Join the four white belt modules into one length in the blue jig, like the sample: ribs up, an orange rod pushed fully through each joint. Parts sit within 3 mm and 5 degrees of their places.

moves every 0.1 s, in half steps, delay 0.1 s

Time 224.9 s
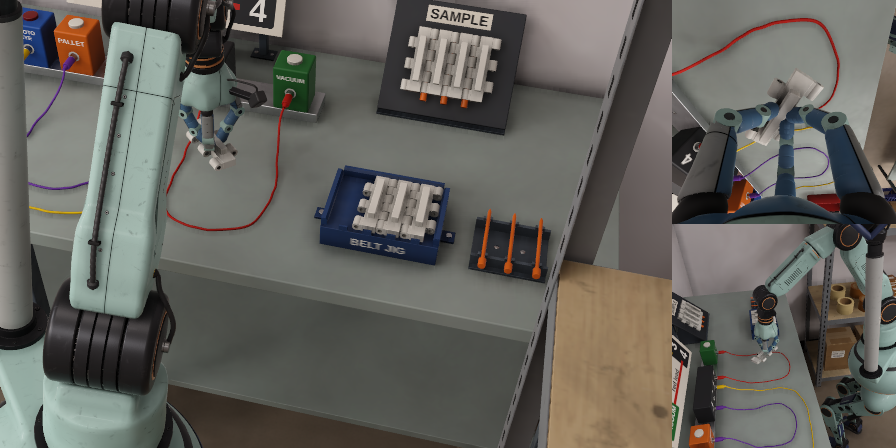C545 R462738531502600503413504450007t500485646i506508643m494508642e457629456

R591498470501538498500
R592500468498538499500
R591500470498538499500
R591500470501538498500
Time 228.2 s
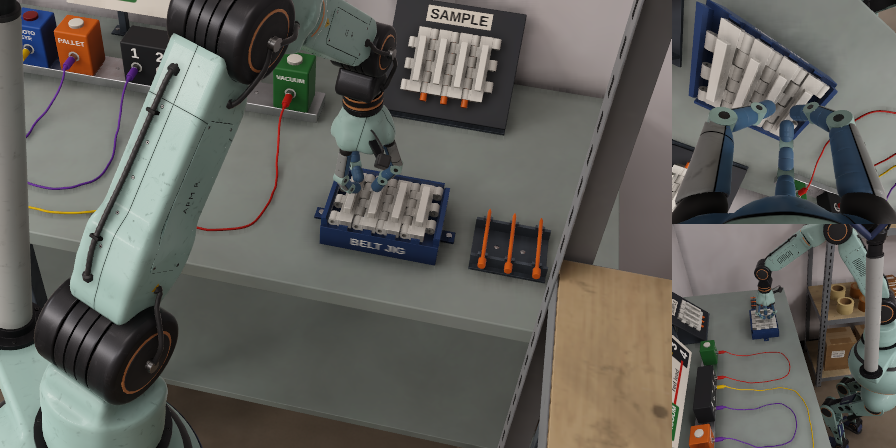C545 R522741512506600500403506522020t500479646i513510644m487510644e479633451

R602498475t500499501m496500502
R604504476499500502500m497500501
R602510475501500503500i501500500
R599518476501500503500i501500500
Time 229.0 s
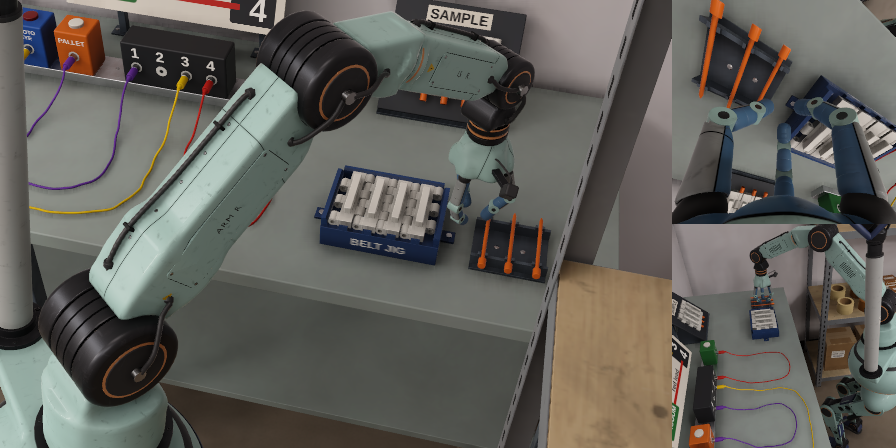C545 R562747502500600499402500520027t500478647i519511647m481511646e500651453

R518512496
hold
hold
hold
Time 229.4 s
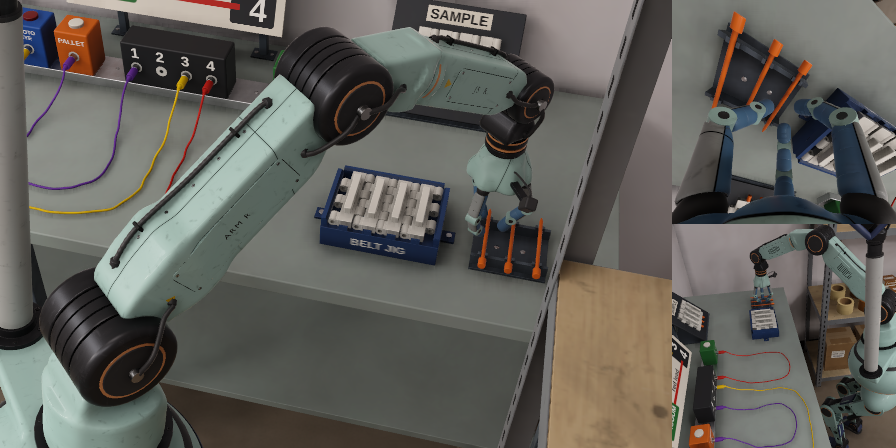C545 R566749501500600499402500520027t500478647i519511647m481511646e502652453

R498512499500502500500
R496526498
R498532499
R498530499500502500500
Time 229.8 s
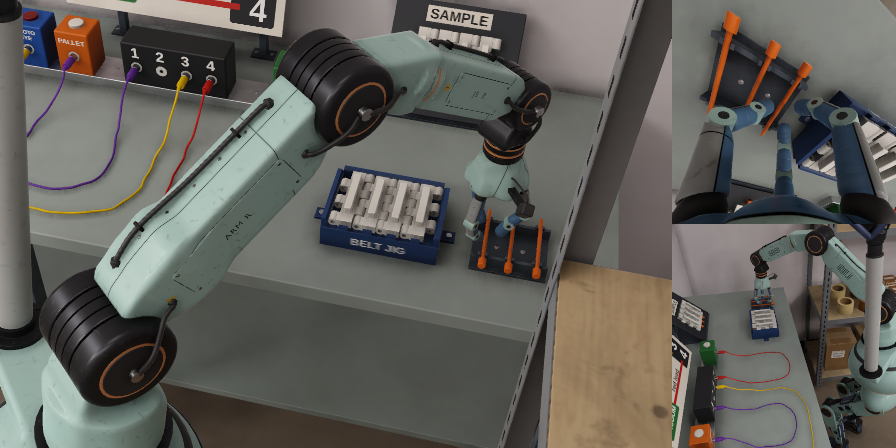C545 R565753501500600499402500521027t500478647i519511647m481511646e503654454

R498526499
R500520500
R500512500
hold
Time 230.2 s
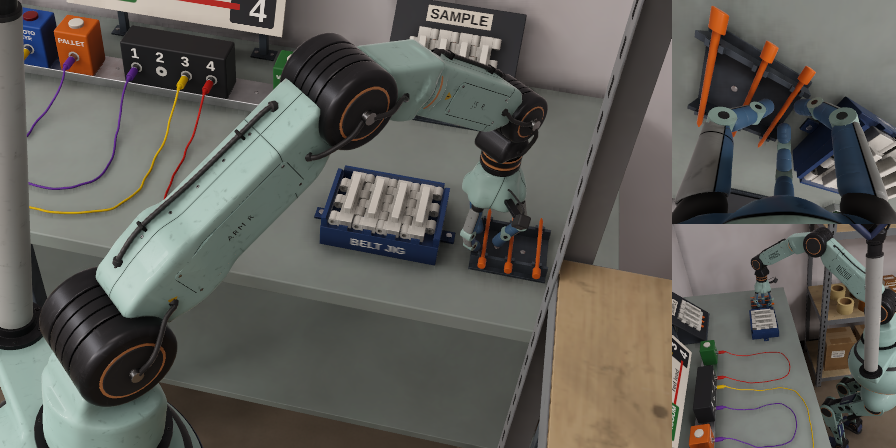C545 R565758501500600499402500522027t500478647i519511647m481511646e504655455

hold
hold
Rt500511500i490494500m510494500
Rt500504499i496497499m503498499
Rt500504500i497498500m503498500
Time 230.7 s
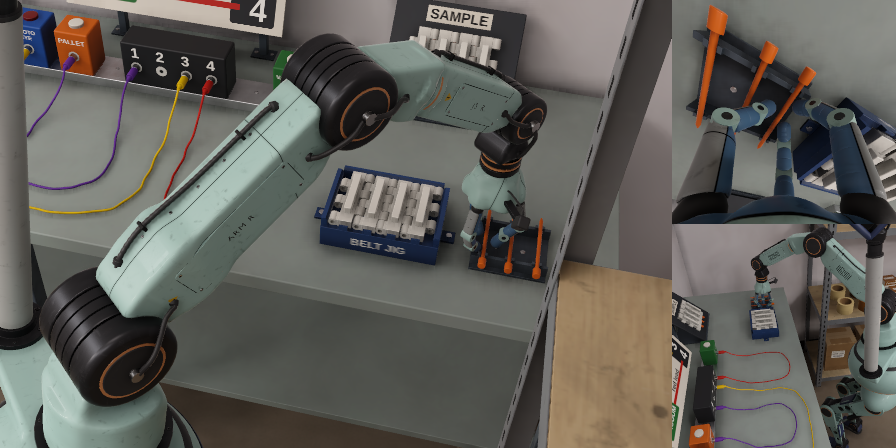C545 R565758501500600499402500522015t500485647i514508647m486508647e504655455

Rt500505500i495497500m504498500
Rt500505500i496498500m503498500
Rt500504500i496498500m504498500
Rt500503498i497498498m503498498
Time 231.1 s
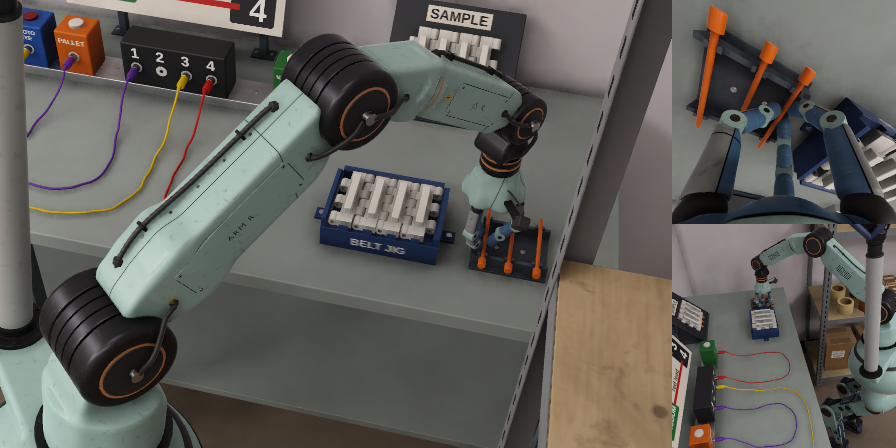C545 R565758501500600499402500522010t500487647i511507647m488507647e504655455

Rt500506496i494495495m506496496
Rt500507496i493495495m507495496
Rt500507497
R500490500t500507497i497495498m503496498
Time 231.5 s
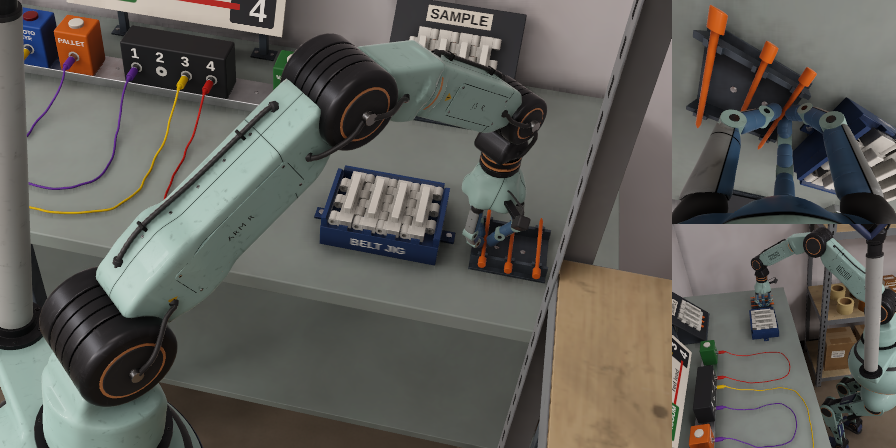C545 R565758501500600499402500522005t500488646i508506645m492506645e504655455

R500472500i495495497m504496497
R493450496
R480432487
R457438470
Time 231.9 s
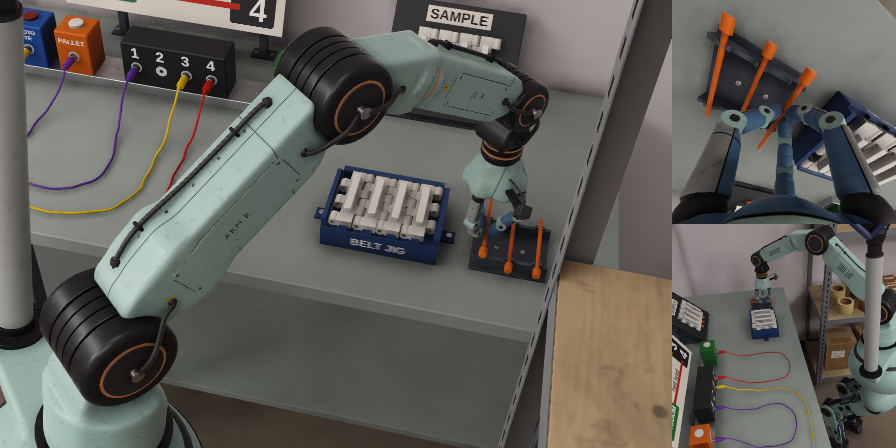C545 R562746499501600500402501522004t500488646i507506645m492506644e500650452

R434464453
R417486444
R411496441
R412500439
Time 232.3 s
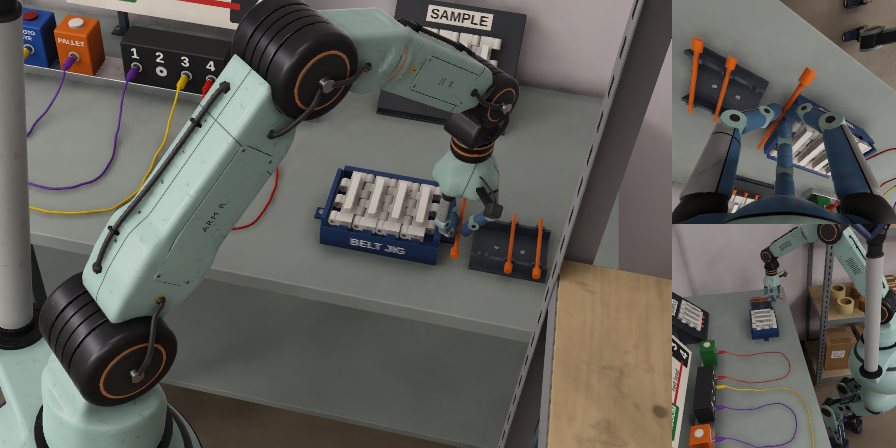C545 R547743489501600500402501522004t500488646i507506645m492506644e488635443

R412500439
R420510446
R432528457
R455540474
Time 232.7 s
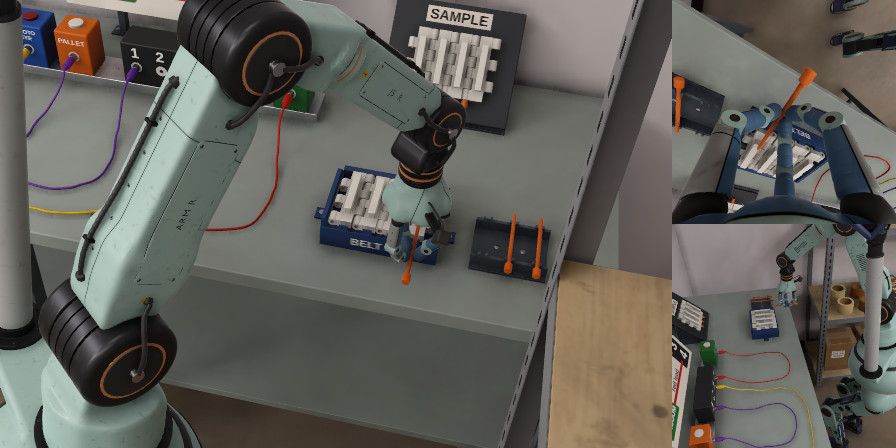C545 R530746477501600500402501522004t500488646i507506645m492506644e479627436

R482538491
R496530500
hold
hold
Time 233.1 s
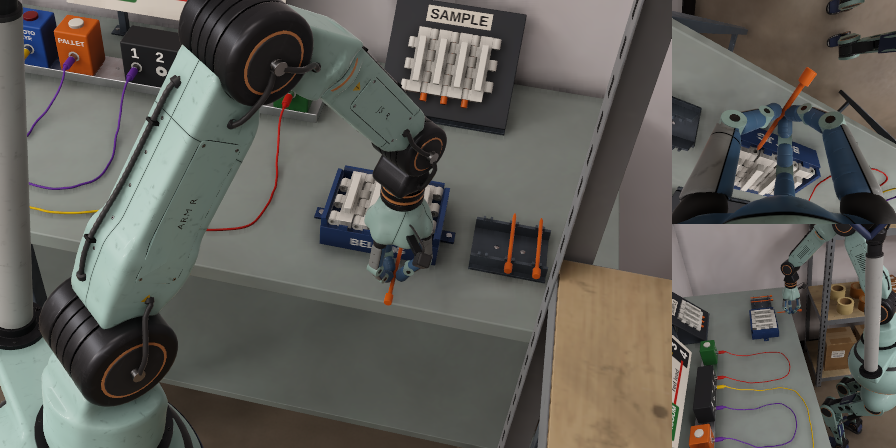C545 R527752476500600499402500522004t500488646i507506645m492506644e480628437

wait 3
R502500501
hold
Rm503496498
hold
hold
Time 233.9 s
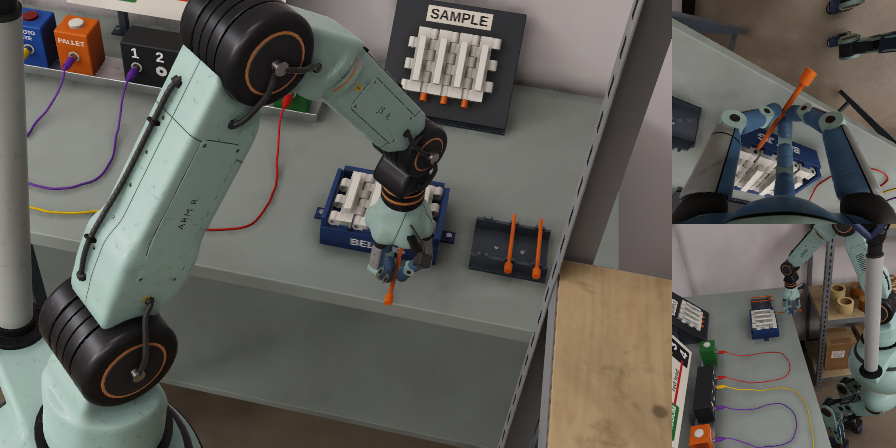C545 R528752476500600499402500522004t500488646i507506645m492506645e480628438

R502504505
R502506513
R503506515
R503502515
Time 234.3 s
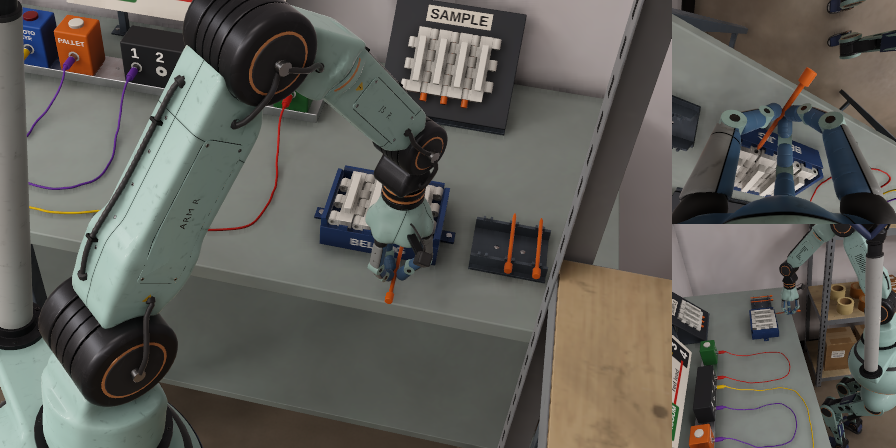C545 R528753478500600499402500522004t500488646i507506645m492506645e481629439

R503500515
R502500517
R504502522
R506500526
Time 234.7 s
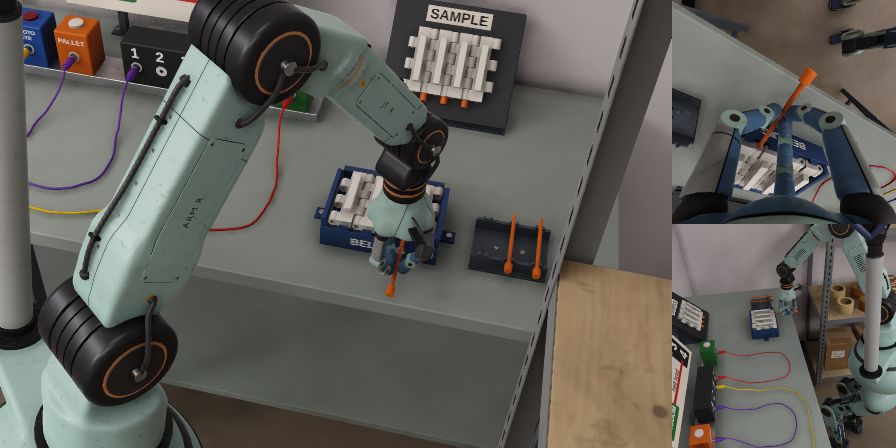C545 R529753482500600499402500522004t500488646i507506645m492506645e482630441

R507500529
R507500529
R505500528
R505500525
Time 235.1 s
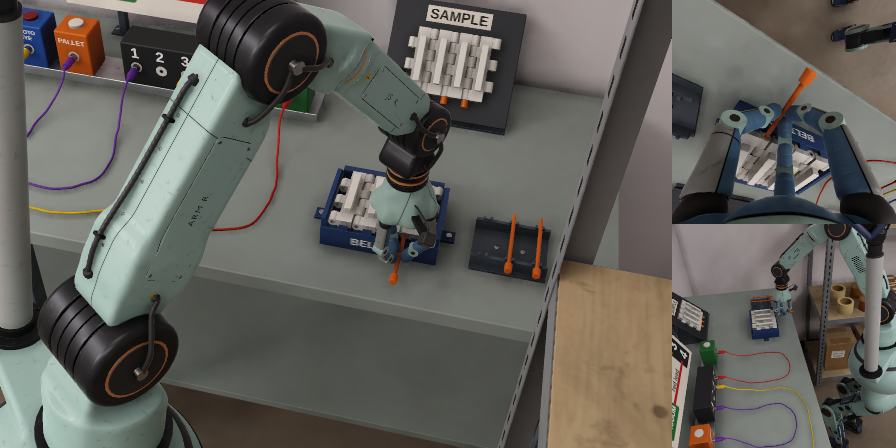C545 R530753488500600499402500522004t500488646i507506645m492506645e484632444

hold
R502500505
hold
hold
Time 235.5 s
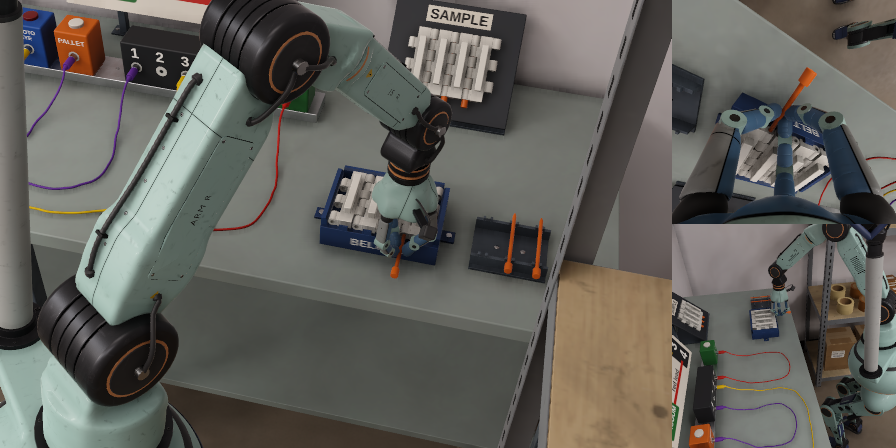C545 R531753490500600499402500522004t500488646i507506645m492506645e484633445

R501500498m504496498
R499500497t500503498i499498499m500498499
R498498495t500495500i507502501m494502501
R499496493t500491500i511505502m489505502
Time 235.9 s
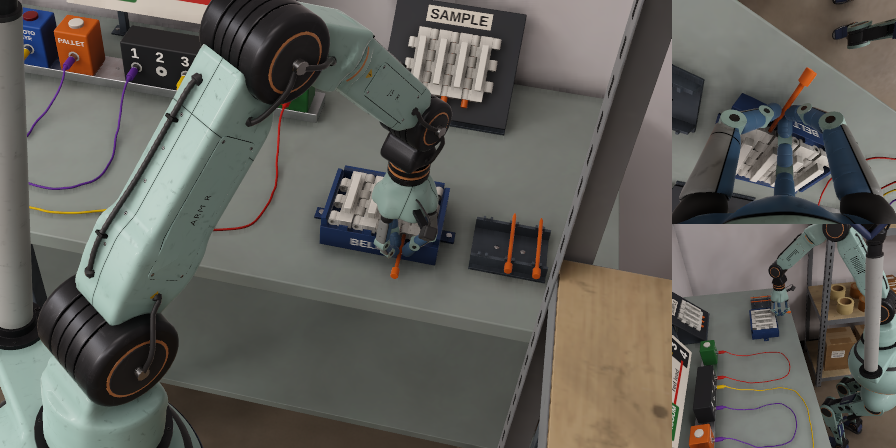C545 R530753489500600499402500522007t500487646i508506645m491506645e484633445

R497486485499496502500t500491500i512505502m489505502
R492476473497490501500i507504501
R483478459498478499500m497501500
R477488449500468500500
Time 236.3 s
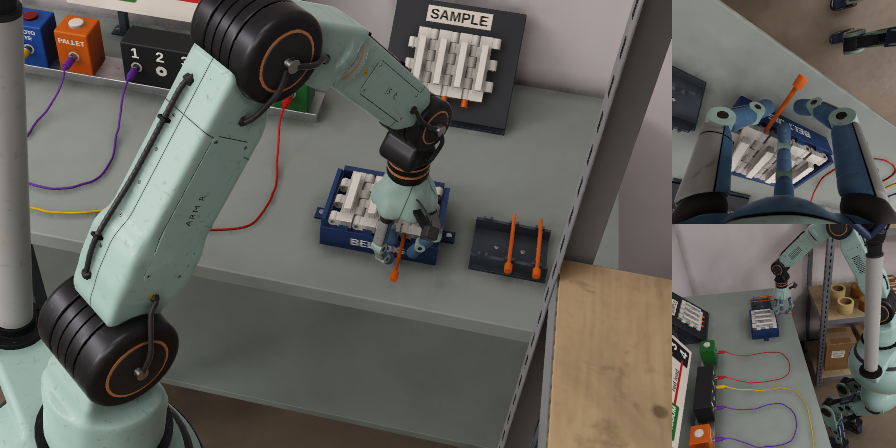C545 R528749483500600499401500510028t500478646i519511647m481511647e481629440

R474496447500462500500
R476500448500462500500
R477510454500462500500
R481522463500464500500
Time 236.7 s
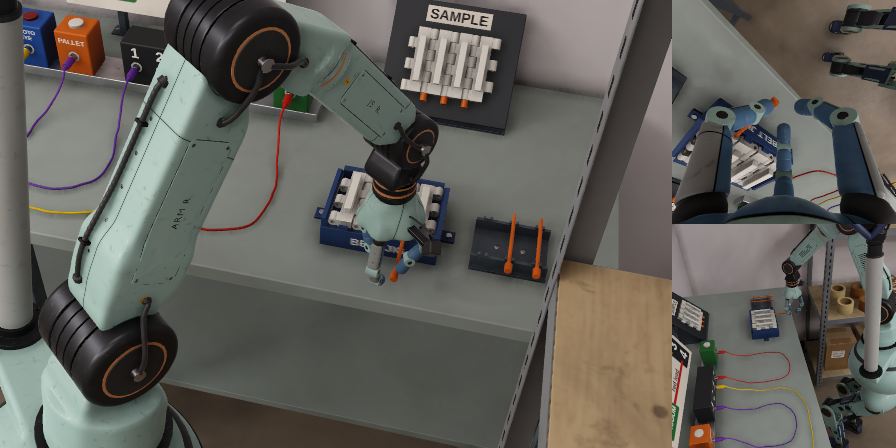C545 R523750473500600499401500485028t500478646i519511647m481511646e476625435

R493522487500472500500
R502516513499482502500
R507508529
R508502536
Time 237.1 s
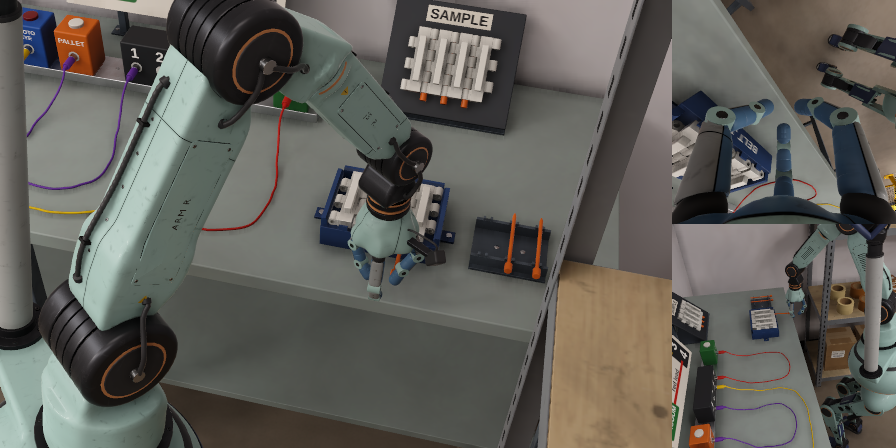C545 R523753474499600499404499471025t500483644i519511647m481511646e478627436

R509498541501500498500
R509500543
R509498541
R510498540
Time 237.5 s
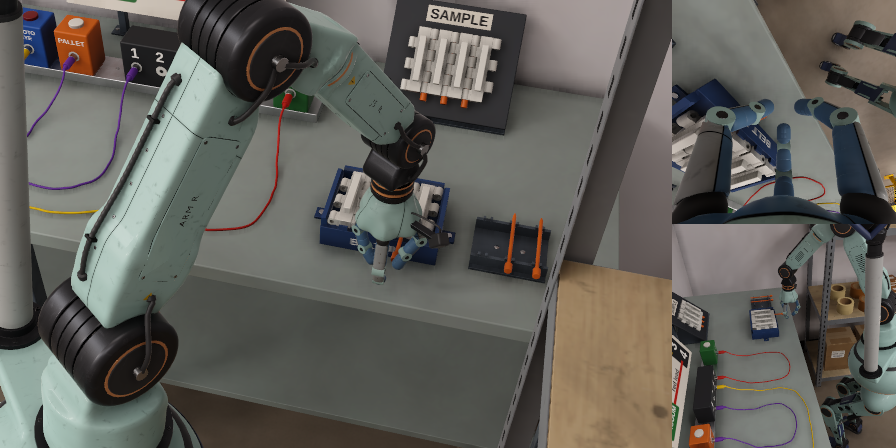C545 R525753482500600499404500470028t500478646i519511647m481511646e480629441

R508498536
R507500533
R505500525
R505500516
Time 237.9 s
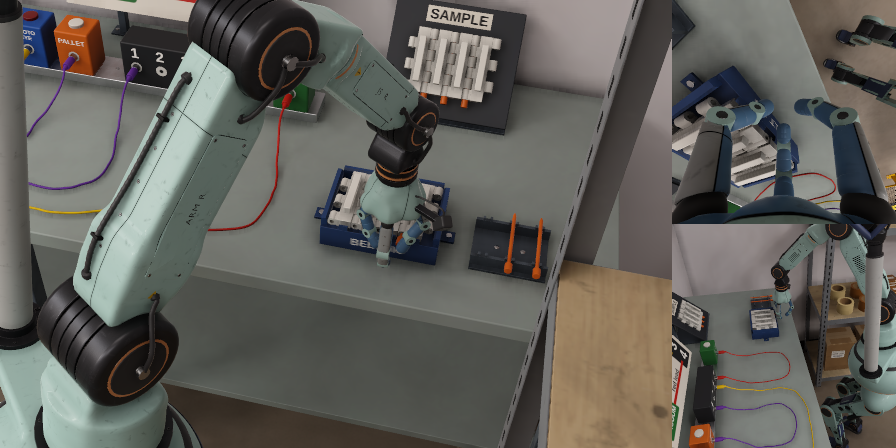C545 R526753489500600499404500470028t500478646i519511647m481511646e482631444

R502500508
hold
hold
R499486493
